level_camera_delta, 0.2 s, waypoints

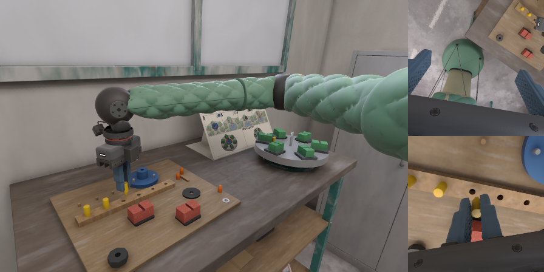R -199 329 530, 0 100 0, 36 0 93, 13. L -283 -130 251, 0 100 0, 46 0 89, 110. Camera 401, 1 33 94, 100 -4 0

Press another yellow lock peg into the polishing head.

R535473516500500500494 L501500500
